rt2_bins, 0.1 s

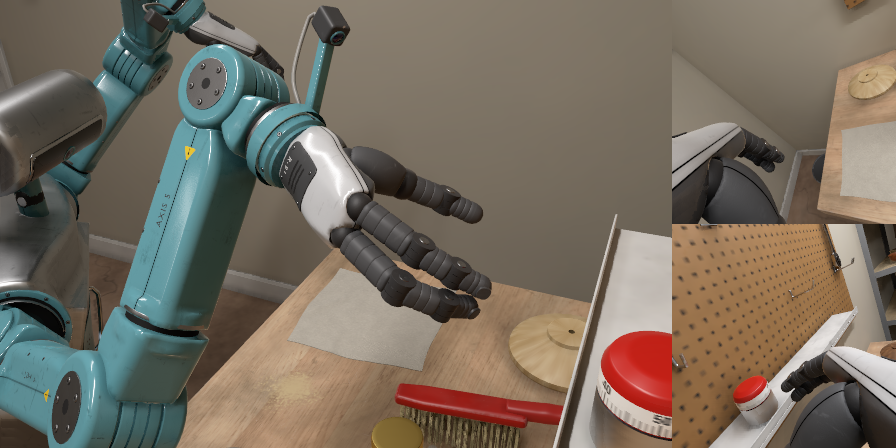R 515 -614 421, 80 -43 -41, -47 -88 0, 86, tips 15 -4 124, 21 97 126, 4 97 125. L 472 5 343, 0 0 -100, -100 0 0, 96, tips 15 12 123, 21 -106 124, 4 -106 125. Camera 330 -939 642, 25 84 -48, 95 -31 -5

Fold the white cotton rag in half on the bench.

0 129 131 127 126 129 131 34 128 130 128 128 127 128 128 125 128 130 128 126 128 128 124 0 128 126 129 128 130 129 128 130 128
